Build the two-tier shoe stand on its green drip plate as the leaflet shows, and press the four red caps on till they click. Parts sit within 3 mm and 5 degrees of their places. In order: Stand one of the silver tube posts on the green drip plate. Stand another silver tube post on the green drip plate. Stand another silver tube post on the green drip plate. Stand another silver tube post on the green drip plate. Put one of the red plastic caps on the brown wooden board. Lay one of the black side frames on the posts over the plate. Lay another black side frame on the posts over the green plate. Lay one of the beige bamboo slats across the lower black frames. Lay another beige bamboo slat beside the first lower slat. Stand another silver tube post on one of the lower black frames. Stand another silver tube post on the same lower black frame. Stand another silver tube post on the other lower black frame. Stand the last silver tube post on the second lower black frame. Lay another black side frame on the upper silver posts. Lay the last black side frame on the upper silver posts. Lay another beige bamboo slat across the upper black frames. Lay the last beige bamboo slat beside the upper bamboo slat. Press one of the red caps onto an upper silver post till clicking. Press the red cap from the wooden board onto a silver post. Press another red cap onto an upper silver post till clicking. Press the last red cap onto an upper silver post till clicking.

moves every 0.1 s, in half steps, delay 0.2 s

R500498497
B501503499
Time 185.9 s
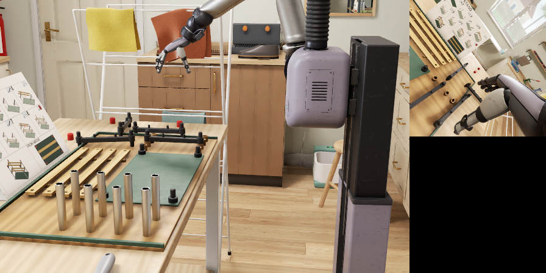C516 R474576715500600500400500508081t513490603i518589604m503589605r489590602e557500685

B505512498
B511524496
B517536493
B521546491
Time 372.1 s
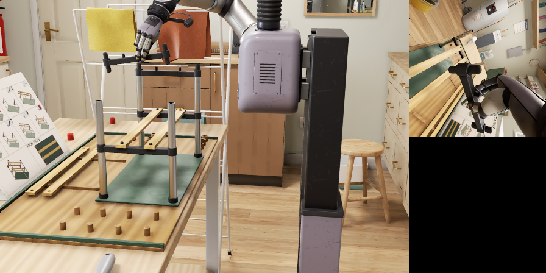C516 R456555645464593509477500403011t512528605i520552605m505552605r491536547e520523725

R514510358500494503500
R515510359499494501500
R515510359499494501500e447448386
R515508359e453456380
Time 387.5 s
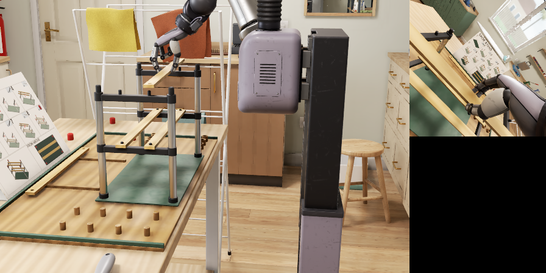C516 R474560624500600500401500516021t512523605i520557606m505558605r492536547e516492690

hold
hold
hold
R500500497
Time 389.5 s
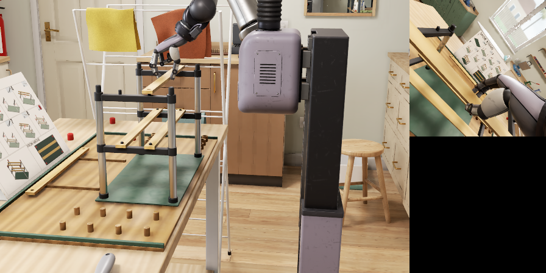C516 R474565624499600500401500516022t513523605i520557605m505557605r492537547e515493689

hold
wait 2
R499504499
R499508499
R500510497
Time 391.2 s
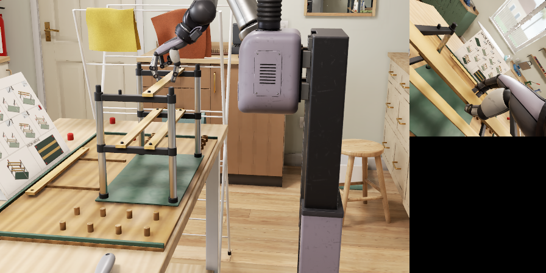C516 R474566624500600500401500516025t513521605i520558606m506559605r492537547e515493688

R501462499r500498505
R501474499t500499500r500498506
Rr500499505
Rr500499503
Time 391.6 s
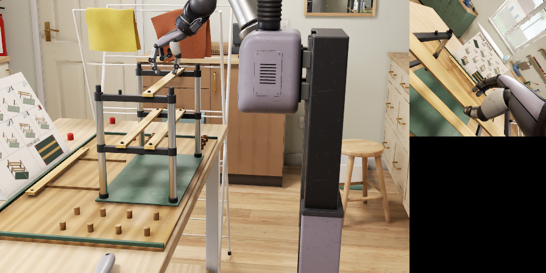C516 R474560624499600500401499516032t512517605i520562606m506562605r492535549e516493690

R499498499
Rr500500501
Rr500500501
B500504500
B500516500
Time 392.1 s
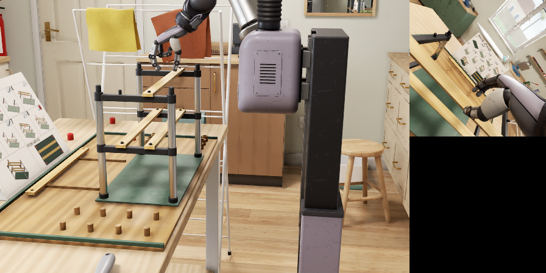C516 R474559624499600500401500516032t512517605i520561606m506562605r492534555e517492691

B500533500
B499546500
B499551500
B499546500
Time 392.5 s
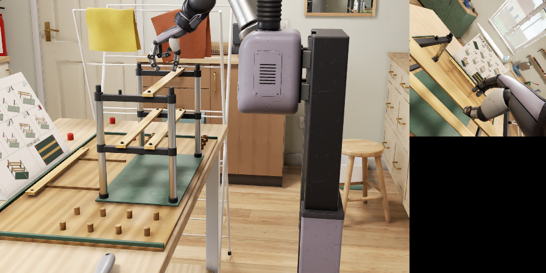C516 R474559620499600499401500516032t512517605i520561606m506562605r492534555e516492684

B500534500
R501498513499500501500 B500517500
hold
hold
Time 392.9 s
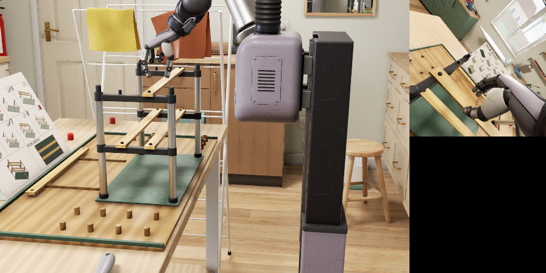C516 R470559598500600500401499516032t512517605i520561606m506562605r492534555e513492666

hold
R500500494
hold
hold
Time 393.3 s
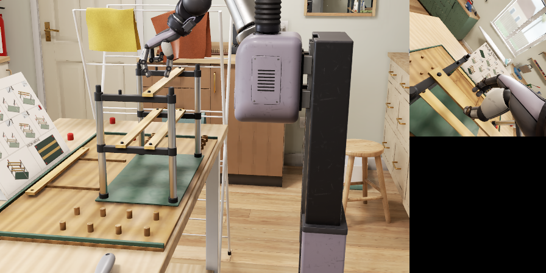C516 R470559600499600499401499516032t512517605i520561606m506562605r492534555e513492666

hold
hold
R475502512
R448506523
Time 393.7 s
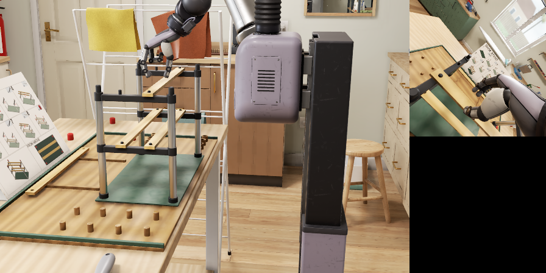C516 R470559599499600500401499516032t512517605i520561606m506562605r492534555e513492665

R417518540
R400532551e462534529
R396550552e453540526
R399566549e448544520
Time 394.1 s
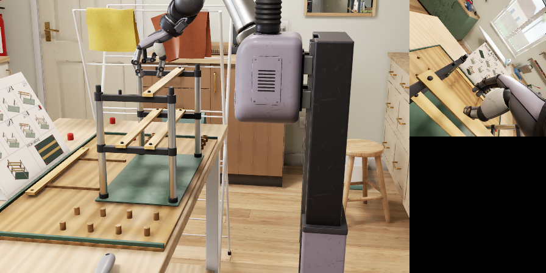C516 R464560602499600500401499516032t512517605i520561606m506562605r492534555e511494668

R406578545e447544513
R410586544
R414590543
R414592543
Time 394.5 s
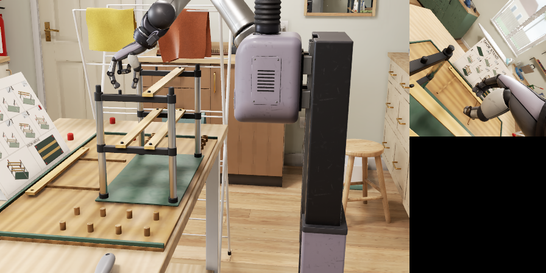C516 R446570611500600499401500516032t512517605i520561606m506562605r492534555e503501671

R416592541
R415590540500500500500e448560499
R415592540e448564499
R414592543e448568496
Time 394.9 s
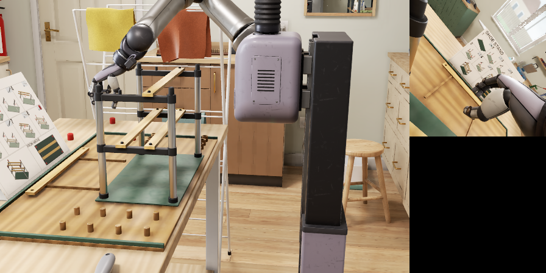C516 R432585618500600499401500516032t512517605i520561606m506562605r492534555e494509672

R414592543e451568491
R414590543501500501500e454572488
R415590540
R415590540
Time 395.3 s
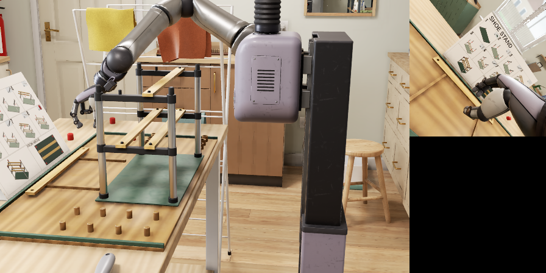C516 R417600626500600499401500516032t512517605i520561606m506562605r492534555e485520671

R419588539
R425584536
R444574524
R467560514
